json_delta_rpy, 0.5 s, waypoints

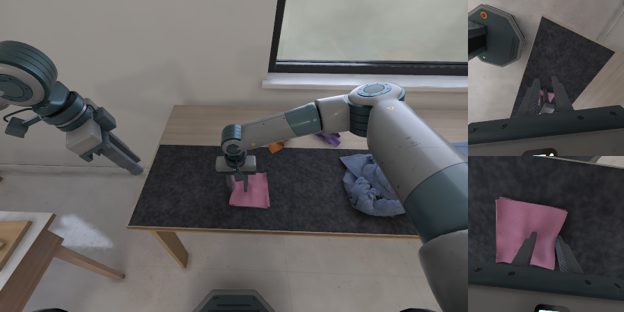R 531 -16 16, 0 -7 -100, 3 100 -7, 43. L 439 251 279, 12 -23 -97, 88 48 0, 28. Base. Head 0 49. Camera 133 2 663, 66 0 -75, 0 -100 0

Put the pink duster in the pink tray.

{"right": {"position": {"x": -0.1, "y": -6.4, "z": -1.9}, "rotation": {"roll": -0.2, "pitch": 0.1, "yaw": 0.1}, "grip": 0.24}, "left": {"position": {"x": 0.1, "y": 0.2, "z": -0.1}}}
